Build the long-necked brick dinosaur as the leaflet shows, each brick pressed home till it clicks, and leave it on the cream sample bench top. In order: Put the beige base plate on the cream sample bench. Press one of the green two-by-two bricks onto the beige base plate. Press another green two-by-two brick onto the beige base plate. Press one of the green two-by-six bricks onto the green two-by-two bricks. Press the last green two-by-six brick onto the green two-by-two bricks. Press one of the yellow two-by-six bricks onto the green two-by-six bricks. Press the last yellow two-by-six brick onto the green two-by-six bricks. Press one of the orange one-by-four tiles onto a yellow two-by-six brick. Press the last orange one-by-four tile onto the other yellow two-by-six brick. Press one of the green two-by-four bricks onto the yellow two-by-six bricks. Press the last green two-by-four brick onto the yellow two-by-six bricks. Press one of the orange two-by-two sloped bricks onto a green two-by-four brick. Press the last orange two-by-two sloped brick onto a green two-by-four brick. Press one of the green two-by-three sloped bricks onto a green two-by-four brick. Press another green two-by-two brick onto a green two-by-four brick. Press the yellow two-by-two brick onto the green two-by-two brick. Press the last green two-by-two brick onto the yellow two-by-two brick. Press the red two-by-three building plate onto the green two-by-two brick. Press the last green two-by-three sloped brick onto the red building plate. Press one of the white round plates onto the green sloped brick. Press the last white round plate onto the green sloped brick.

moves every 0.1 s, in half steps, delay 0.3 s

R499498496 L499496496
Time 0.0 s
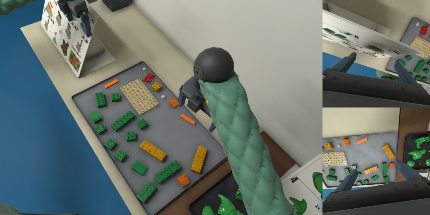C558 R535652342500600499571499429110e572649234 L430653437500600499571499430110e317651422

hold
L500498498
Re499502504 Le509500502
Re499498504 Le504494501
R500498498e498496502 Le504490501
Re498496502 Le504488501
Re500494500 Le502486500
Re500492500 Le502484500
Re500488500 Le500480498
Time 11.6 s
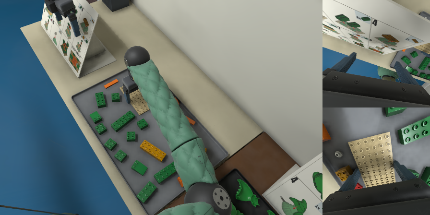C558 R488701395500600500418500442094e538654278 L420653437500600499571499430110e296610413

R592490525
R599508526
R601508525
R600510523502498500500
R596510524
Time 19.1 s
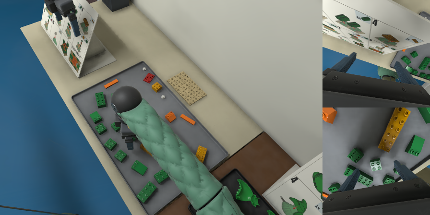C558 R483695347500600500506500400076e558648245 L420653437500600499571499430110e296610413

hold
hold
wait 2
R500510498
R498522498
R498526498
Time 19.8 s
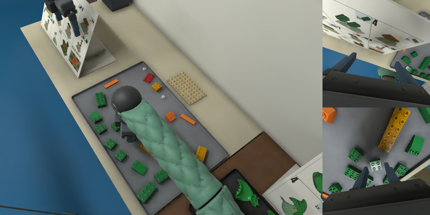C558 R483695347500600500506500400046e558647245 L420653437500600499571499430110e296610413

R498520498
R500514498
R500506498
R499502496
hold
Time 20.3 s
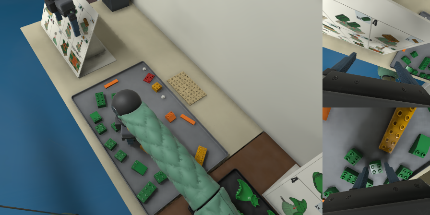C558 R483700347500600500506500400046e557650245 L420653437500600499571499430110e296610413

hold
hold
R500496498500500500460
R500496498500500500460
R500498498502500500460
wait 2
R500496498500500500469
hold
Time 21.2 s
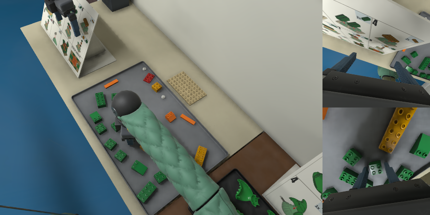C558 R483701347500600500506500400046e557650245 L420653437500600499571499430110e296610413

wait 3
R504474499500496500500
R511452506500492500500
R530444527500486500500
R550454545500482500500
R567470560500480500500
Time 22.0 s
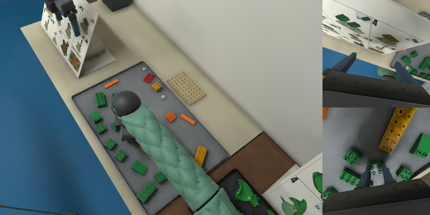C558 R483700347500600500507500400030e557649245 L420653437500600499571499430110e296610413

R574484567500478500500e498478531
R577494569500478500500e494482534
R577494569502480498500e493482536
R576494567502480498500
R574494567502480500500
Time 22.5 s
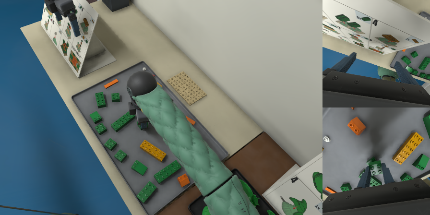C558 R495691359500600499522499402030e559641250 L420653437500600499571499430110e296610413

R576492567502480500500
R574494567502480500500
R574494565502480498500
R577494569502478498500
R572502567502478500500
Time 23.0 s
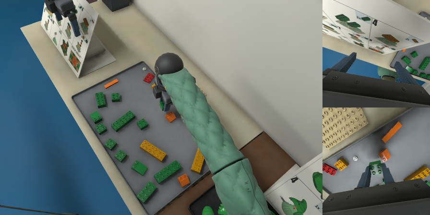C558 R515690378500600499539500408030e558635258 L420653437500600499571499430110e296610413

R567514560500480500500
R544528540500484498500
R520538519502488498500
R505534503
R502520498
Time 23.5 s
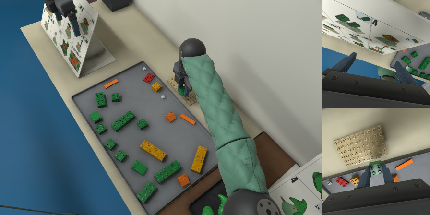C558 R534691395499600499556500417030e554630269 L420653437500600499571499430110e296610413

R499506496
hold
hold
hold
hold
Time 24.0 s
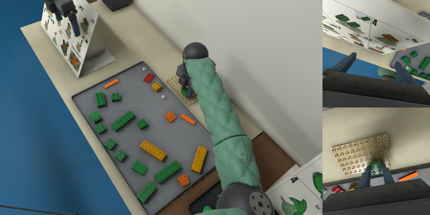C558 R537698398500600500560500420030e552632271 L420652437500600499571499430110e296610413

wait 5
R499500496
R497504496
R497506496
R499504496
R499504496
R500504498
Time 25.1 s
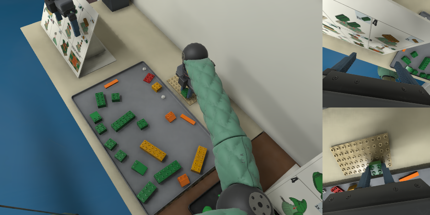C558 R537699398500600500560500420030e552633271 L420653437500600499571499430110e296610413

R500508498
R500514498
R500516498
hold
R500512498
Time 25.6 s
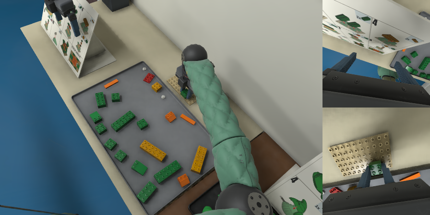C558 R536700398500600500560500420030e552633271 L420652437500600499571499430110e296610413

hold
R499506496
R499500496
hold
hold
hold
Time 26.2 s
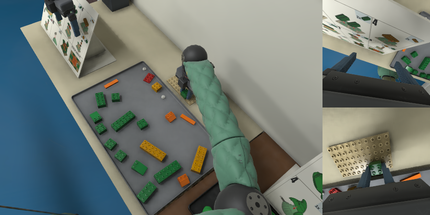C558 R536701398500600500560500420030e551634271 L420653437500600499571499430110e296610413

R499498496500500500514
R499498496500500500512
hold
hold
hold
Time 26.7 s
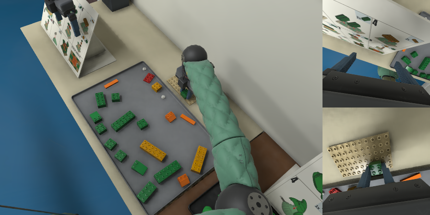C558 R536701398500600500560500420030e552634271 L420653437500600499571499430110e296610413

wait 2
R500474498
R495452495e496492511
R468442484
R439454467500498500500
R416470453
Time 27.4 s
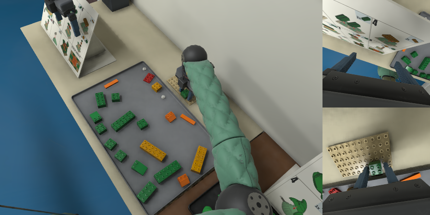C558 R536700397500600500560500420042e552633271 L420653437500600499571499430110e296610413

R406488447
R401496444
R399496442500498502500
R397498443
R398500445
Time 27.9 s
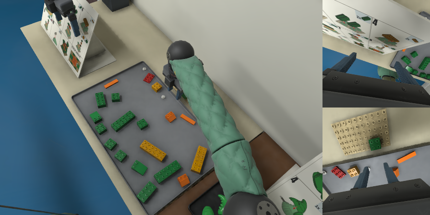C558 R521690389501600500561500420042e555632266 L420652437500600499571499430110e296610413

R398500445498498500500e487528507
R400496446
R398496446
R398498446
R398498446500498500500
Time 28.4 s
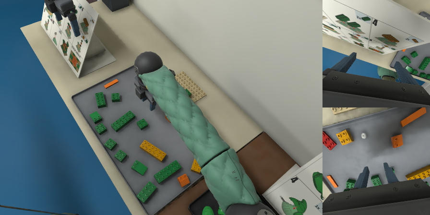C558 R495690376501600500562500421042e555636263 L420653437500600499571499430110e296610413

R400496446
R399498444
R407502449e472532524
R429512461498498502500
R456522474
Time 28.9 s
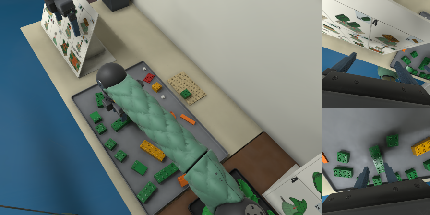C558 R469690362501600500563500422042e551641267 L420653437500600499571499430110e296610413

R481524487
R495518493500500500500
hold
R502500498
hold
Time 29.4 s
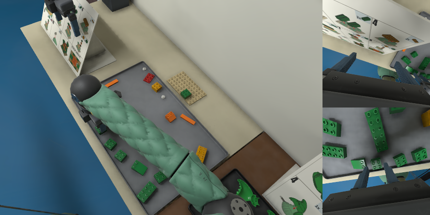C558 R454694354500600499563500423042e547647269 L420653437500600499571499430110e296610413

hold
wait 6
R499508496
R501520496
R501524496
R502520498
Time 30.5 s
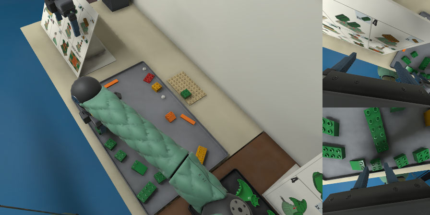C558 R454695354500600500563499422042e547647269 L420653437500600499571499430110e296610413

R500512498
R498506498
hold
hold
hold
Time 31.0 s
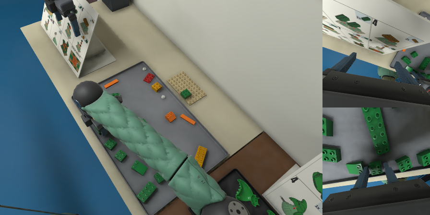C558 R454700354500600499563499422042e546650268 L420653437500600499571499430110e296610413

R501498496500500500460
R502498498500500500460
R500498498500500500460
R500496498502500500460
hold
hold
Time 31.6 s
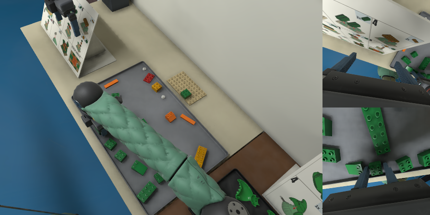C558 R454701354500600499563499422031e546650268 L420653437500600499571499430110e296610413

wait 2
R500474498
R504452501
R529444521
R557458542
R578476556498502500500e511478502
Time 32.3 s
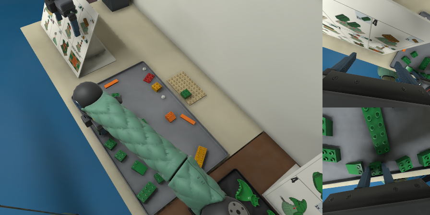C558 R454700354500600500563500422030e547649268 L420653437500600499571499430110e296610413

R586492563e506486501
R588500564
R588498564502502500500
R588498566
R589496568
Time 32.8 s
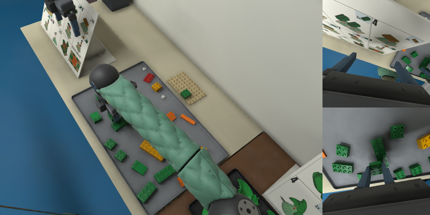C558 R468691365500600499563499422030e550642269 L420653437500600499571499430110e296610413

R591496568
R591498568502502500500
R588498566
R588496564e482492534
R590496564502502498500
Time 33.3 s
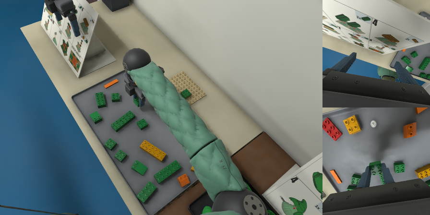C558 R493692384500600499562499422030e550636272 L420653437500600499571499430110e296610413

R590500564
R588500566
R581502562
R558512546502502500500
R534526526
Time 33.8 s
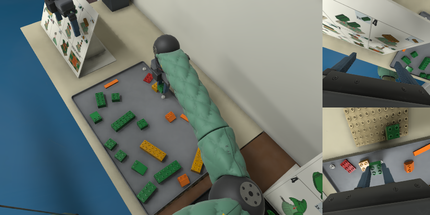C558 R514692400500600499561499421030e548633277 L420653437500600499571499430110e296610413

R512526508
R502516500
hold
hold
hold
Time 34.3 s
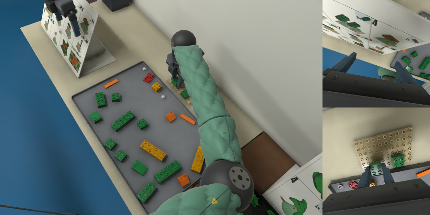C558 R527697410500600500560500420030e544632284 L420653437500600499571499430110e296610413

R500498498
hold
hold
hold
hold
hold
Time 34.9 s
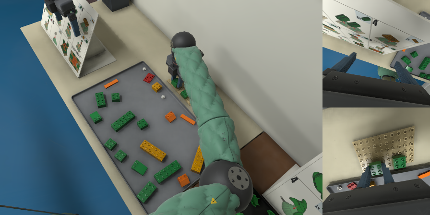C558 R527698411500600500560500420030e543632284 L420653437500600499571499430110e296610413

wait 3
R500500498
R502502498
R502504498
R502502498
R499502496
R499504496
R499508496
R500512498
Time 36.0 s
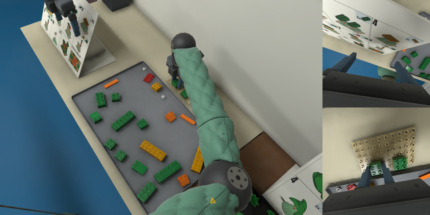C558 R527699411500600500560500420030e543633284 L420653437500600499571499430110e296610413

R500514498
R500514498
hold
hold
R500504498
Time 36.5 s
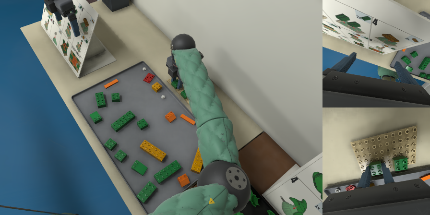C558 R527700411500600500560500420030e543633284 L420652437500600499571499430110e296610413

R500500498
R500498498
hold
hold
R499498496500500500516
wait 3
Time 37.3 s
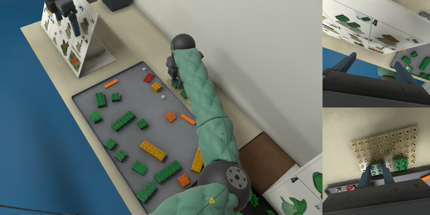C558 R527700411500600500560500420030e543633284 L420653437500600499571499430110e296610413

hold
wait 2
R499472496
R495450495500502500500
R469442488500510500500e497492507
R437456478500516500500
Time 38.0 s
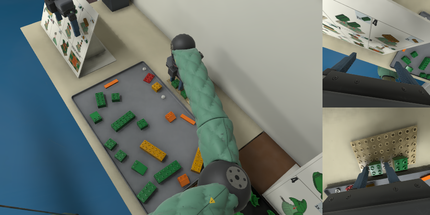C558 R527701411500600500560500420046e543633284 L420653437500600499571499430110e296610413

R411474470500520500500
R404486468500520500500
R397496465500520500500
R400496467500520502500
R398496467500522502500
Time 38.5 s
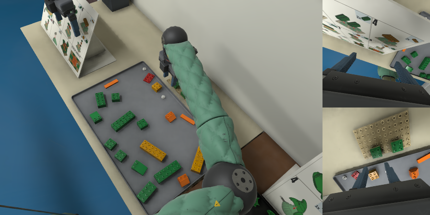C558 R516690407501600500552500415046e545631283 L420652437500600499571499430110e296610413

R400496467498522500500e475530517
R397496465498520500500
R395498465500520502500
R402498466500520500500
R400502467500520500500
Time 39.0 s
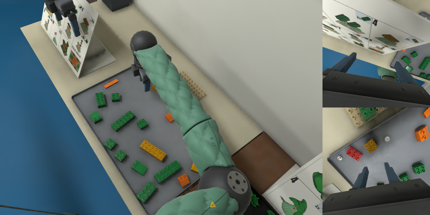C558 R491690399501600500535500406046e543636283 L420653437500600499571499430110e296610413

R424510474500518500500
R454520482500514502500
R480522490
R493516495
R500508498500500500500
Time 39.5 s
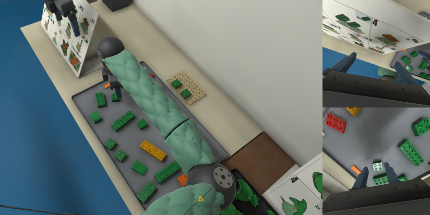C558 R466691392501600500518500402046e537642287 L420653437500600499571499430110e296610413

R500500498
hold
hold
R502508498
R502520498e488520502
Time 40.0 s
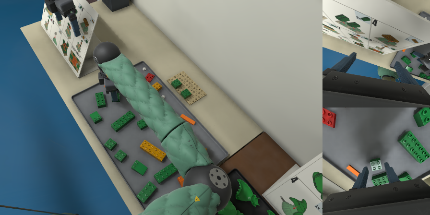C558 R464695391500600500515500401046e536645286 L420653437500600499571499430110e296610413

R500526498
R500520498
R499512496
R499506496
hold
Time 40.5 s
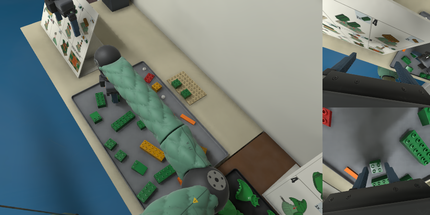C558 R464700391500600500515500401046e535648286 L420653437500600499571499430110e296610413

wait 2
R502498498500500500460
R502498498500500500460
R500496498500500500460
R499496496500500500490
R499496496500500500490
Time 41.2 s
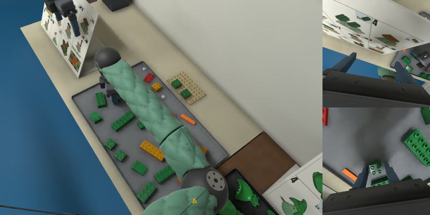C558 R464701391500600500515500401046e535648286 L420653437500600499571499430110e296610413

R500498498500500500490
hold
hold
hold
hold
hold
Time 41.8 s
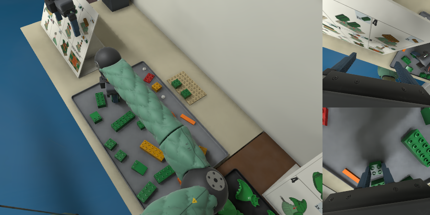C558 R464701391500600499515499401030e535648286 L420653437500600499571499430110e296610413

R504472497500496500500
R513450502500494500500
R541442514502488500500
R572456525500484500500
R596472534500482500500
R603490535500484500500
R607498536502484500500e506488499
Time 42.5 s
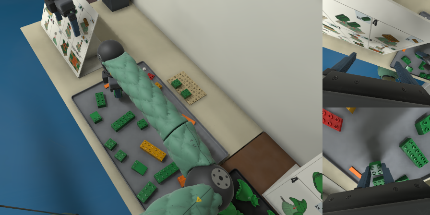C558 R472692394500600500523500403030e538641286 L420653437500600499571499430110e296610413

R601500537502482500500
R599500538502482500500
R603498539502482498500
R601500537500484498500
R603500537500484500500
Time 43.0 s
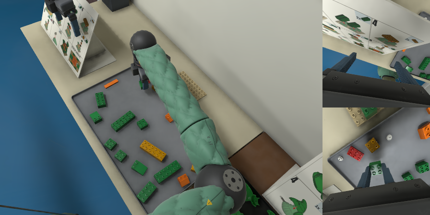C558 R498691404500600500538500407030e542636284 L420653437500600499571499430110e296610413

R605500537502482500500
R603498537502482500500
R599498536502482500500
R594500535502484498500
R572512525502486498500
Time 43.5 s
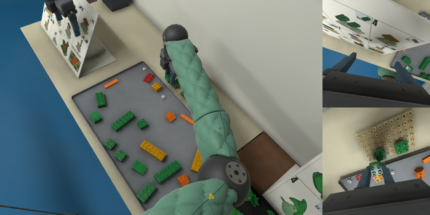C558 R522692413500600499550500413030e542631286 L420653437500600499571499430110e296610413

R539524513502490498500
R517526503
R504516499
R500506498500500500500
hold
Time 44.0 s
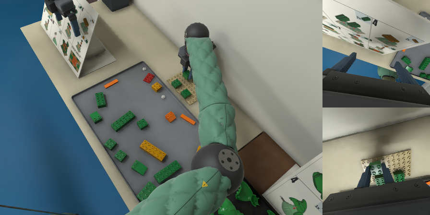C558 R540696420500600500560500420030e538628292 L420653437500600499571499430110e296610413

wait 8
R499496496
hold
hold
hold
hold
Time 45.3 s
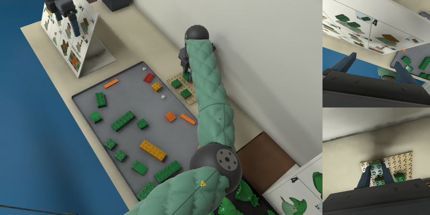C558 R540698420500600500560500420030e538629293 L420653437500600499571499430110e296610413

hold
R500498498
R500502500
R500504500
R500502498
R499502496
R499504496
R499508496
R500510498
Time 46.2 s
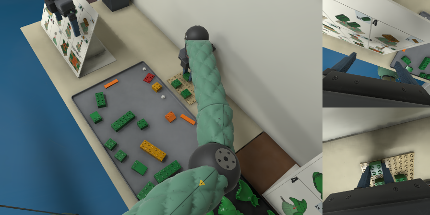C558 R540699420500600500560500420030e537629293 L420653437500600499571499430110e296610413

R500514498
R502516498
hold
R501510496
R499504496
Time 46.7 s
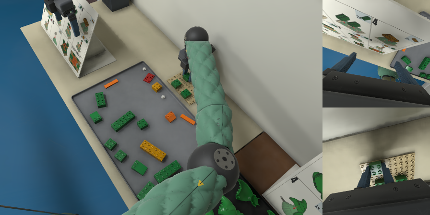C558 R540700420500600500560500420030e537630293 L420652437500600499571499430110e296610413

R499498496
hold
hold
hold
R499498496500500500516
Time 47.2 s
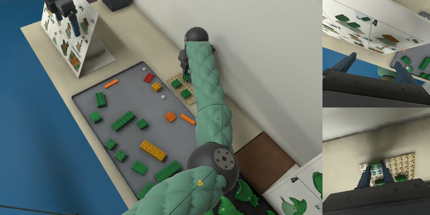C558 R540700421500600500560500420030e537630293 L420653437500600499571499430110e296610413

hold
hold
hold
hold
hold
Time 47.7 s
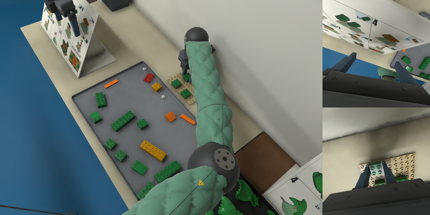C558 R540700420500600500560500420045e537630293 L420653437500600499571499430110e296610413

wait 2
R499472496
R497450493e494492509
R480440471500498500500
R460452443500494500500
R448470420500492500500
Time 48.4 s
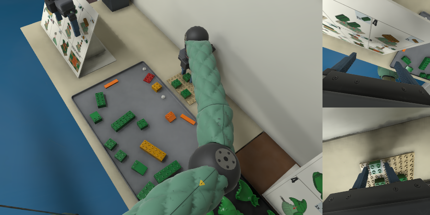C558 R540698420500600500560499420046e537629293 L420653437500600499571499430110e296610413

R442488409500492502500
R437498406500492502500
R437498406500492502500
R435498407498492500500
R437500406498492500500
